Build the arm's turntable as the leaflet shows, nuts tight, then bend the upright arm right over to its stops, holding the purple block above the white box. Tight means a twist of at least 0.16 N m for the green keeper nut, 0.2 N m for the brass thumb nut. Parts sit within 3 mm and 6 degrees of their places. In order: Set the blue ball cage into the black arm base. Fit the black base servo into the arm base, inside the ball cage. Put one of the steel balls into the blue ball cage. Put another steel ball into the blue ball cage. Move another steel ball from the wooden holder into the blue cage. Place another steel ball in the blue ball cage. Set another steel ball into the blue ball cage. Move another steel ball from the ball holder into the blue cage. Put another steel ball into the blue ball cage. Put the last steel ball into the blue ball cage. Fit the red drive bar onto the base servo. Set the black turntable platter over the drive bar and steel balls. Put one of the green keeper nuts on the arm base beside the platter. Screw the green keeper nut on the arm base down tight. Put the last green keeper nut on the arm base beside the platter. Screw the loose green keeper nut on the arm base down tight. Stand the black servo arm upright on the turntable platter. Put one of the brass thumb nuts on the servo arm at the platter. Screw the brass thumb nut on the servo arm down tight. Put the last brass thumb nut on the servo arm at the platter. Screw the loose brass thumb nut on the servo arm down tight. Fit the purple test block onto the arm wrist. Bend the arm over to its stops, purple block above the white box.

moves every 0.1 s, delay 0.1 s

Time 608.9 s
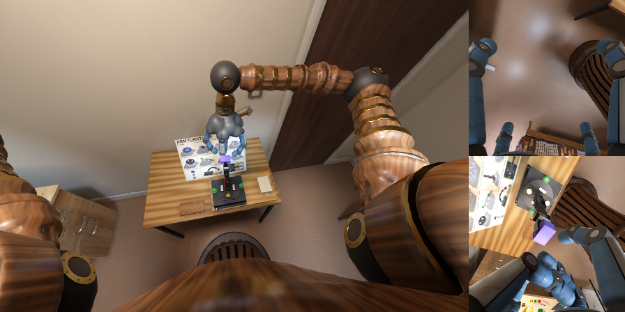C557 R492628339495599485474485405000t500533617i537500679m500493651r462500679e599566356 L336642200500600500519500598195t500610679i610500679m500390679r390500679e351568301

R501502498504540494500
R501503498504541495500e494487501
R501505498504541496500t500501503
R501504499504538497500t500500502
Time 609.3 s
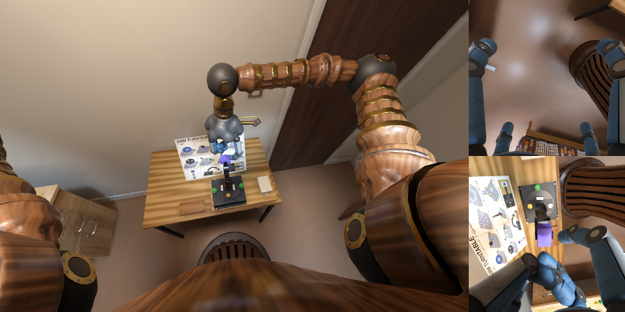C557 R492627339498600492428493431000t500533617i537500679m500494652r462500679e597559356 L336641200500600500519500598195t500610679i610500679m500390679r390500679e351566302

R501502499504533497500
R502503498503526498500t500501503
R501502498502517499500
R501501499501508500500t500502504
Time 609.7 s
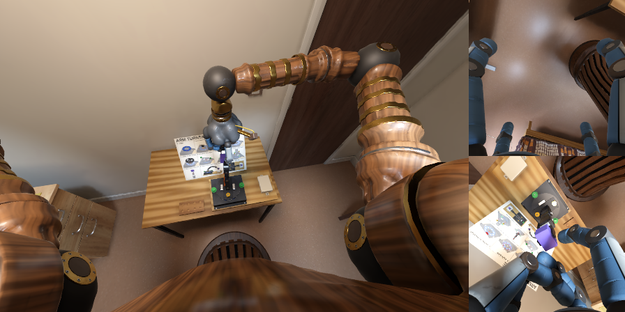C557 R492628339500600499403500475000t500533617i537500679m500493651r462500679e595555357 L336639200500600500519500598195t500610679i610500679m500390679r390500679e351566302

Rt500501505e499498501
hold
Rt500501505
Rt500501502
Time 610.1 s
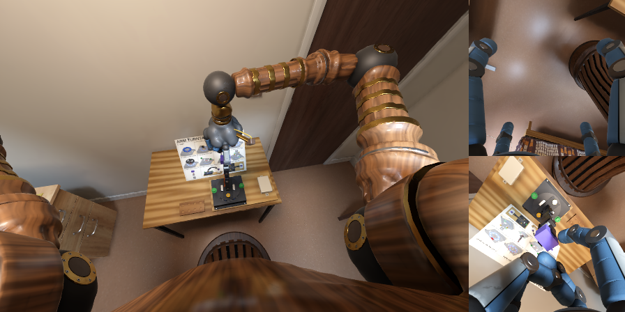C557 R492631339500600500402500482000t500533617i537500679m500493651r462500679e594556357 L336642200500600500519499598195t500610679i610500679m500390679r390500679e351567301

Rt500499506m500493497
Rt500489527m500500504
Rm500511510
Rt500490523m500511510
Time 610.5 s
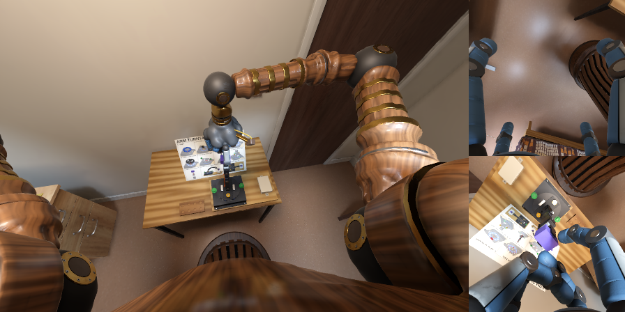C557 R492631339500600500402500481000t500531623i537500679m500500660r462500679e594556357 L336642200500600500519500598195t500610679i610500679m500390679r390500679e351567301

Rt500491514m500512509
Rt500485524m500513508
Rt500483526m500513508
Rt500481523m500514507
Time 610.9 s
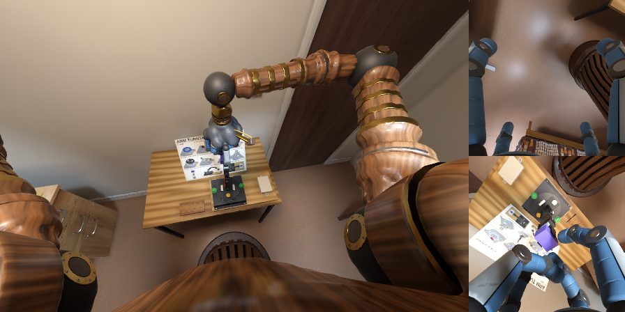C557 R492631339500600500402500481000t500515651i537500679m500517672r462500679e594556357 L336642200500600500519500598195t500610679i610500679m500390679r390500679e351567302

Rt500478521m500514507
Rt500476518m500515506
Rt500475515m500515505
Rt500474512m500515505
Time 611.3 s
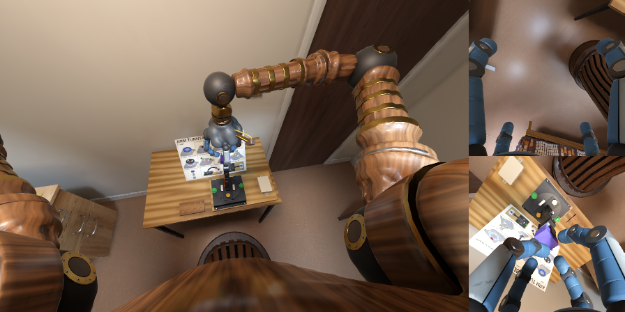C557 R492631339500600500402500481030t500486676i537500679m500535680r462500679e594556357 L336642200500600500519500598195t500610679i610500679m500390679r390500679e351567301

Rt500473509m500516504
Rt500474506m500516503
Rt500475504m500516503
Rt500474503m500516502
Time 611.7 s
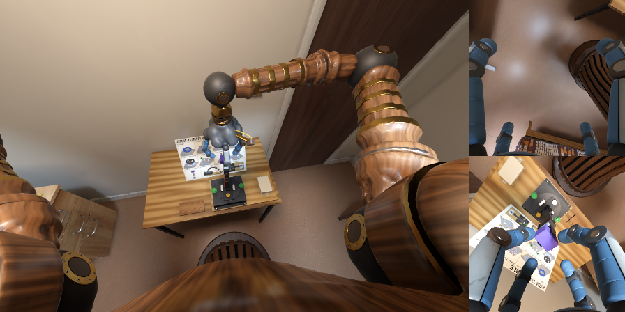C557 R492631339500600500402500481083t500452686i537500679m500554685r462500679e594556357 L336642200500600500519500598195t500610679i610500679m500390679r390500679e351567302

Rt500474501m500517501
Rt500474499m500517500
Rt500474497m500517499
R502504499t500474496m500517499
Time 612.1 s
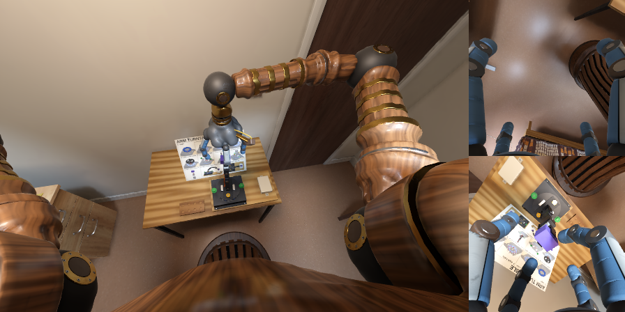C557 R492631339500600500402500481138t500418686i537500679m500575686r462500679e594556357 L336642200500600500519500598195t500610679i610500679m500390679r390500679e351567302

R502511498t500475494m500517498
R502522498t500475491m500517497
R502533499t500476490m500517497e497518501
R501537499t500476488m500516496e498519501 Le502502502
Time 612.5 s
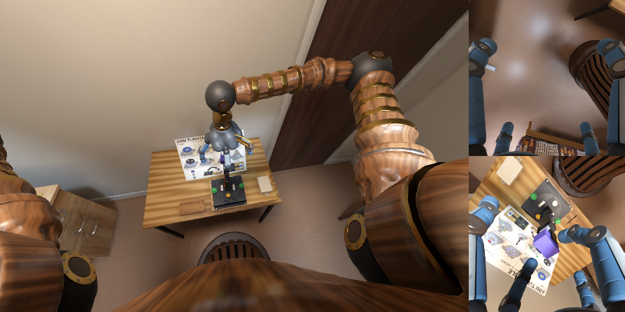C557 R492638339500600500402500481185t500389678i537500679m500593683r462500679e594560357 L336642200500600500519500598195t500610679i610500679m500390679r390500679e351567302

R501534499t500477487m500516495
R502527499t500478485m500516494
R502519499t500480483m500516493
R502510499m500514493
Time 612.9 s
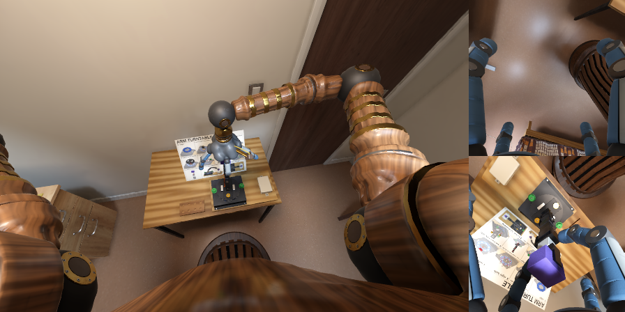C557 R492653339500600499402500481195t500358661i537500679m500613678r462500679e594569357 L336642200500600500519500598195t500610679i610500679m500390679r390500679e351568301

Rt500494494m500512493
R501500499m500511493
Rm500511493
Rt500499499m500511492
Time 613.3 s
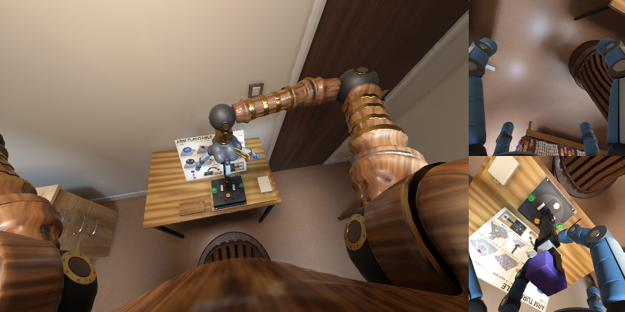C557 R492654339500600500402500481195t500349653i537500679m500630668r462500679e594571357 L336642200500600500519500598195t500610679i610500679m500390679r390500679e351568302

Ri493500501m500510492r507500501
Ri491500499r509500499
Ri490500498r510500498
Ri488500496r512500496
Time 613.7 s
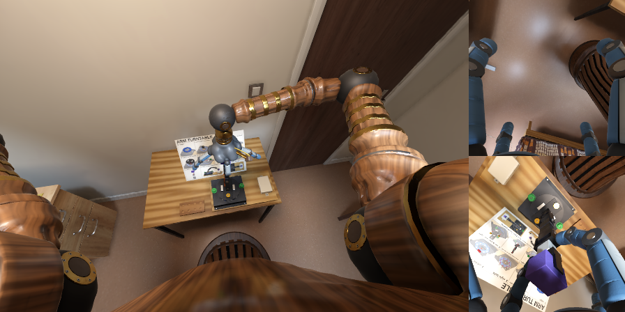C557 R492654339500600500402500481195t500349652i531500679m500639661r469500679e594571357 L336642200500600500519500598195t500610679i610500679m500390679r390500679e351568301

Ri489500496r511500497
Ri489500497r510500497
Ri490500497r510500496
Ri490499496r511499495
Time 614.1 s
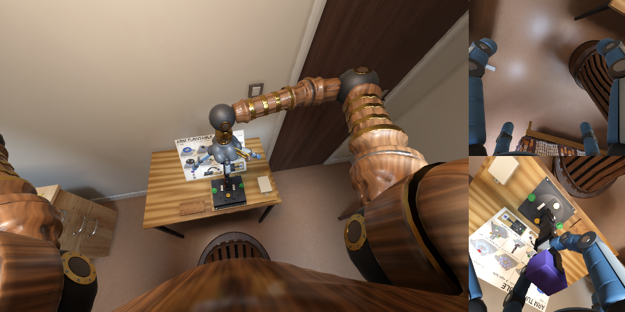C557 R492654339500600500402500481195t500349652i521500676m500639661r478500676e594571357 L336642200500600500519500598195t500610679i610500679m500390679r390500679e351568301

Ri489499495
hold
hold
Rr511500495
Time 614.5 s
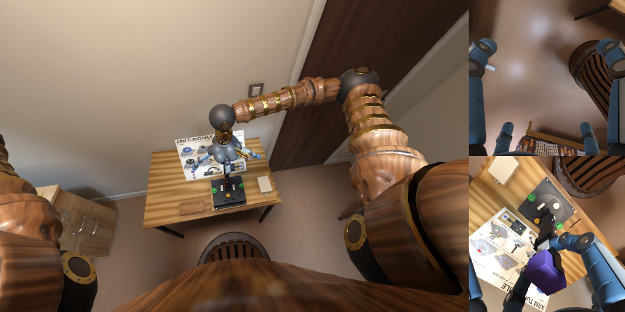C557 R492654339500600500402500481195t500349652i520500676m500639661r479500677e594571357 L336642200500600500519500598195t500610679i610500679m500390679r390500679e351568302

hold
hold
R502500499
hold
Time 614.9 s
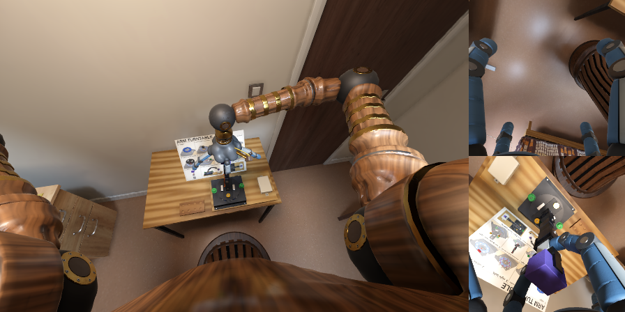C557 R492654339500600500402500481195t500349652i520500677m500639661r479500677e594571357 L336642200500600500519500598195t500610679i610500679m500390679r390500679e351568302

hold
hold
R511501501500500501500
R522502503500500503500
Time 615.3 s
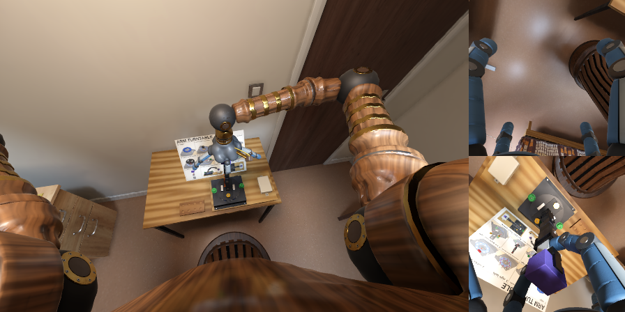C557 R494654339499600500402499481195t500349652i520500676m500639661r479500677e596571357 L336642200500600500519500598195t500610679i610500679m500390679r390500679e351568302

R532504505500501504500e541503484
R538506506499501505500e547504478
R539509506499500505500e548505475
R538511506499500504500
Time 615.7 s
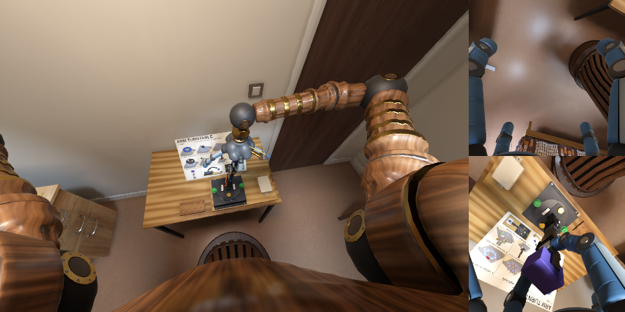C557 R507656342492600499402492482195t500349652i520500677m500639661r480501677e616572348 L336642201500600500519500598195t500610679i610500679m500390679r390500679e350568302

R536513506499500504500
R535515506500500505500
R534518506500500505500
R533520505499500504500
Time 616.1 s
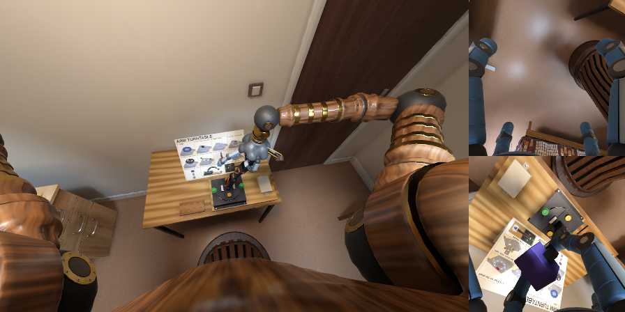C557 R522662345485599498403485481195t500349652i520500677m500639661r480501677e635576333 L336641201500600500519500598195t500610679i610500679m500390679r390500679e350567302

R532521505499501504500e529510469
R530523504499501504500e526509470
R528525504499500504500e524513470
R526526504500500505500e520513471
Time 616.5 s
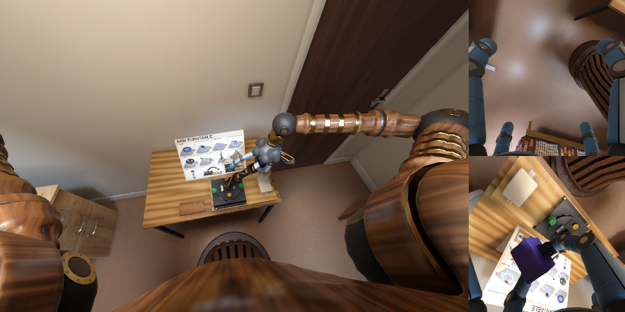C557 R534672347478598496404478482195t500349652i520500677m500639661r480501677e646581320 L335642201500600500519500598195t500610679i610500679m500390679r390500679e350568302

R524528504500500506500e518514471
R523529503499501507500e516517470
R519530502498501508500e513522471
R516530502499500509500
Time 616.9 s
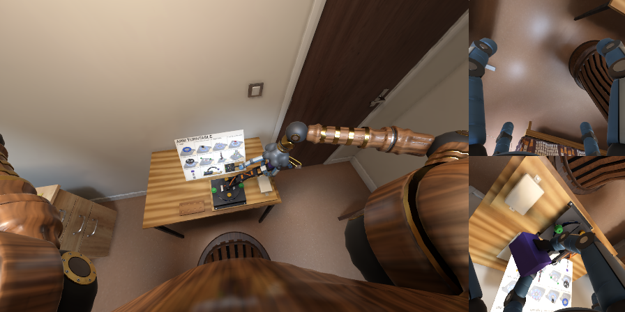C557 R543685349468594494407467483195t500349652i520499677m500639661r480500677e654589306 L335641201500600500519500598195t500610679i610500679m500390679r390500679e350568302

R512531502499500509500
R509533500498501509500
R505533500498501510500
R502533499499500510500
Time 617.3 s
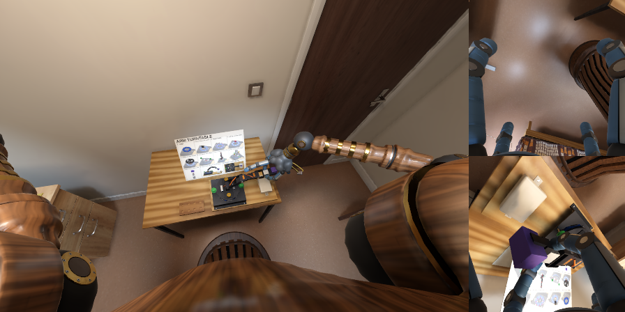C557 R546699350454588491413453484195t500349652i520500677m500639661r480500677e656601295 L335641201500600500519500598195t500610679i610500679m500390679r390500679e350568302

R498532499499500509500
R494530498499501509500e491528490
R492523498499501507500e491522494
R492515497499500505500
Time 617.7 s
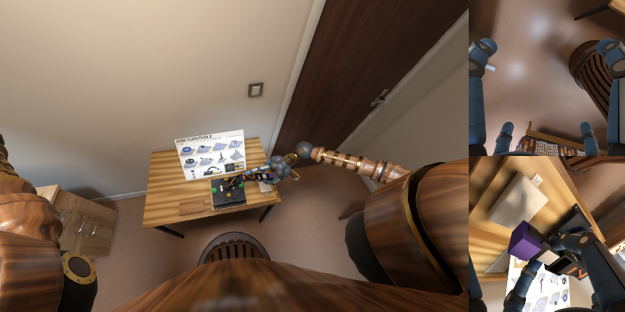C557 R544711349443581490420442485195t500349652i520500677m500639661r480500677e653610290 L335641201500600500519500598195t500610679i610500679m500390679r390500679e350568302

R494509498500500503500
R495506498500500502500
R497503498
hold
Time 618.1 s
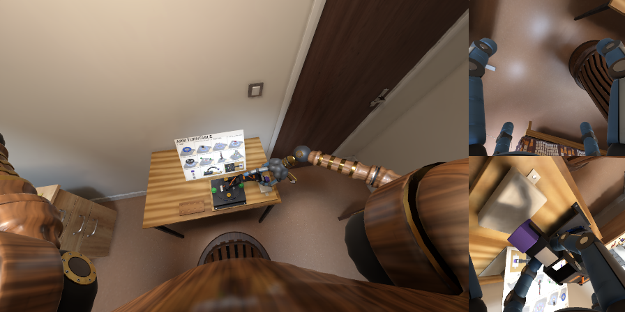C557 R541714349439578489423438485195t500349652i520500677m500639661r480500677e651617288 L335642201500600500519500598195t500610679i610500679m500390679r390500679e350568302

hold
R500500499
R501500499
R501499500
R502499500
hold
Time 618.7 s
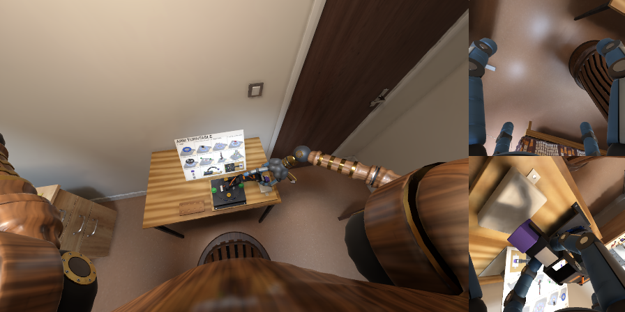C557 R541714349439579489423438485195t500349652i520500677m500639661r480501677e651617288 L335641201500600500519500598195t500610679i610500679m500390679r390500679e350568302

R501499499
hold
hold
hold
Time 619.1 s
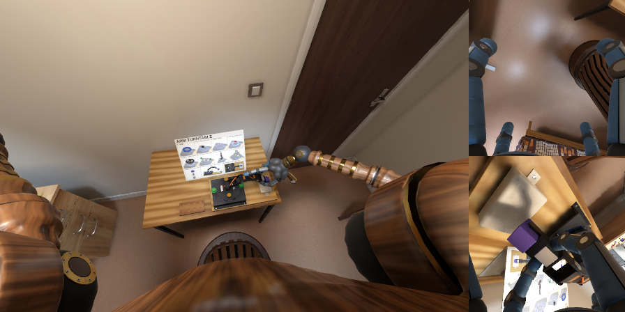C557 R541714349439579489423438486195t500349652i520500677m500639661r479500677e651616288 L335641201500600500519500598195t500610679i610500679m500390679r390500679e350568302

Ri507500500r493500500
hold
Ri507500500r493500500
Ri507500499r493500499
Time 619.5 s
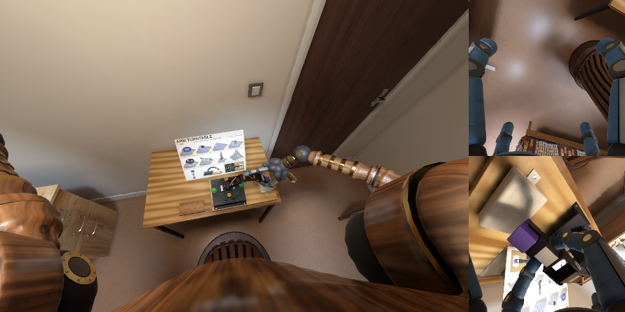C557 R541714349439579489423438486195t500349652i525500676m500639661r474500676e651616288 L335641201500600500519500598195t500610679i610500679m500390679r390500679e350568302

Ri507500499r493500499
Ri509500501r491500501
Ri511500503r488500503
Ri512500503r488500503
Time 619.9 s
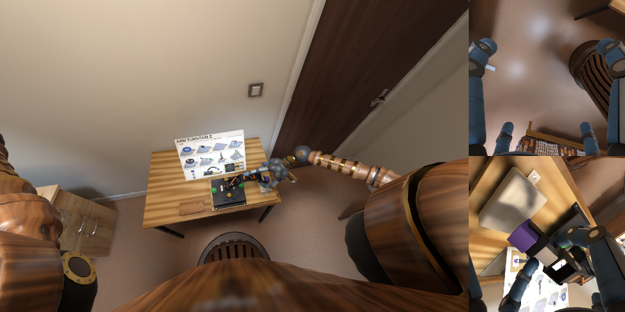C557 R541714349439579489423438486195t500349652i536500677m500639661r464500677e651616288 L335641201500600500519500598195t500610679i610500679m500390679r390500679e350568302

Ri509500502
hold
hold
hold
hold
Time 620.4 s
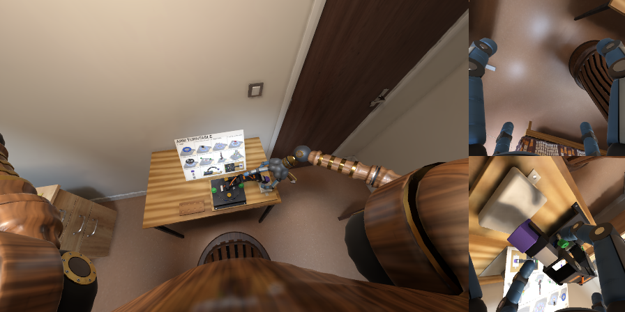C557 R541714349439579489423438486195t500349652i544500679m500639661r456500679e651616288 L335641201500600500519500598195t500610679i610500679m500390679r390500679e350568302

hold
R500500499
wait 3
R503494500
R506489500
R510483500
R513477501
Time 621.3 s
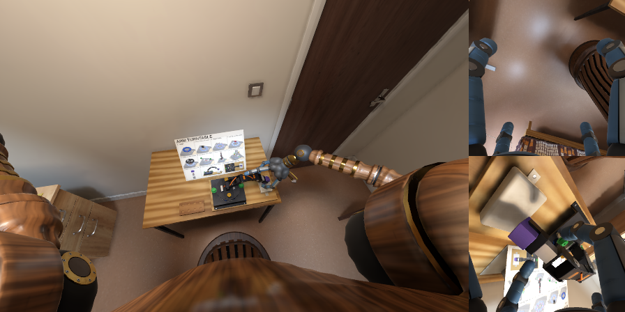C557 R543711349439579489423438486195t500349652i544500679m500639661r456500679e653614287 L335641201500600500519500598195t500610679i610500679m500390679r390500679e350568302

R519469503e512479496
R523461503e515474493
R524459504e514474492
R521462503e512478491
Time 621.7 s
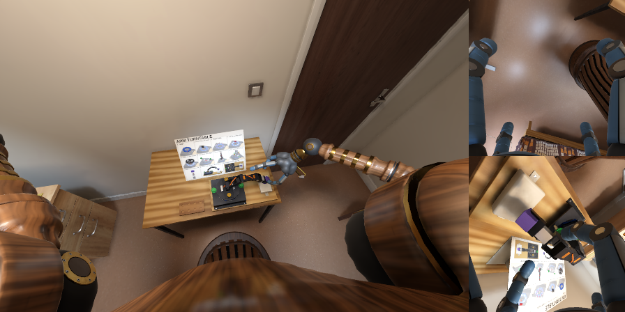C557 R550699350440579490422439486195t500349652i544500679m500639661r456500679e658606285 L335641201500600500519500598195t500610679i610500679m500390679r390500679e350568302

R517470502e508483494
R512480501
R506490500
hold
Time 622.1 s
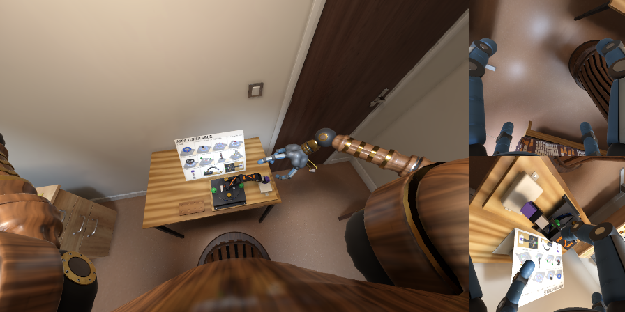C557 R558685352440579489422439486195t500349652i544500679m500639661r456500679e662598281 L335642201500600500519500598195t500610679i610500679m500390679r390500679e350568302

hold
hold
hold
hold
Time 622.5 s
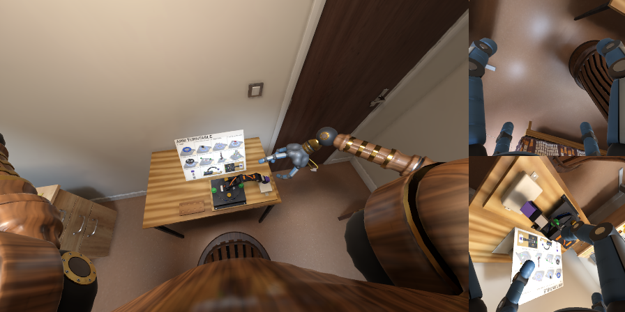C557 R558685352439579489423438486195t500349652i544500679m500639661r456500679e662598281 L335642201500600500519500598195t500610679i610500679m500390679r390500679e350568302

hold
hold
hold
hold
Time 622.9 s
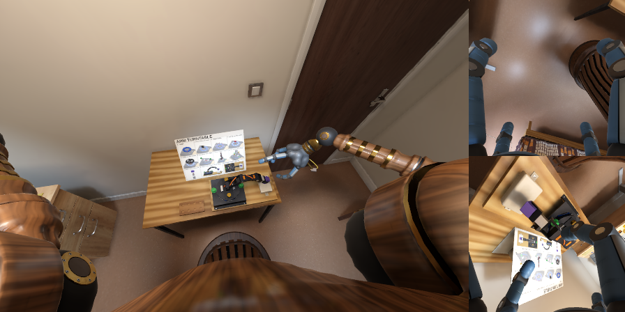C557 R558685352439579489423438486195t500349652i544500679m500639661r456500679e662598281 L335642201500600500519500598195t500610679i610500679m500390679r390500679e350568302

done
